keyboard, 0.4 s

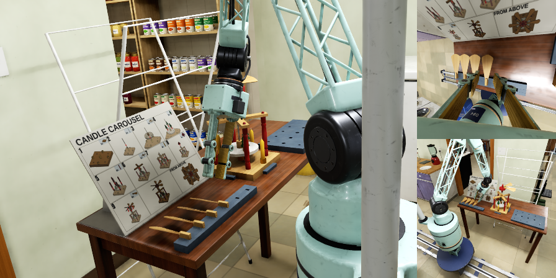R -32 466 1129, -25 90 -37, 59 44 67, 45. Base. Camera 579, -3 31 95, 99 11 0

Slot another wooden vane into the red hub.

> a15 f54 s20 q6
